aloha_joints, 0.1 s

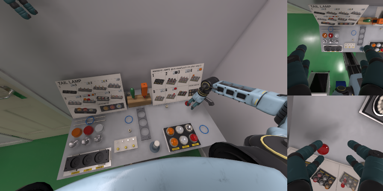R joints 51 76 -77 91 -100 65 83, 416 -443 101, -1 1 -100, -40 92 1, 50, tips 19 -33 131, 19 33 131, -19 33 131, -19 -33 131. L joints 148 24 -135 49 -43 115 -76, 490 284 647, 0 0 -100, 0 -100 0, 112, tips 19 66 131, 19 -66 131, -19 -66 131, -19 66 131. Torso joints 875. Base. Head -10 54. Camera 125 -15 716, 58 -11 -81, -18 -98 0
[2.590, 0.426, -2.353, 0.858, -0.750, 1.999, -1.328, 1.00, 0.019, 0.066, 0.131, 0.019, -0.066, 0.131, -0.019, -0.066, 0.131, -0.019, 0.066, 0.131, 0.882, 1.319, -1.352, 1.585, -1.745, 1.132, 1.442, 0.44, 0.019, -0.033, 0.131, 0.019, 0.033, 0.131, -0.019, 0.033, 0.131, -0.019, -0.033, 0.131, 0.875, 0.000, 0.000, 0.000, -0.183, 0.942]

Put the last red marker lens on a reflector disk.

[2.591, 0.427, -2.353, 0.860, -0.750, 2.000, -1.327, 1.00, 0.019, 0.066, 0.131, 0.019, -0.066, 0.131, -0.019, -0.066, 0.131, -0.019, 0.066, 0.131, 0.898, 1.088, -1.328, 1.208, -1.735, 1.131, 1.598, 0.45, 0.019, -0.033, 0.131, 0.019, 0.033, 0.131, -0.019, 0.034, 0.131, -0.019, -0.033, 0.131, 0.875, 0.000, 0.000, 0.000, -0.182, 0.941]
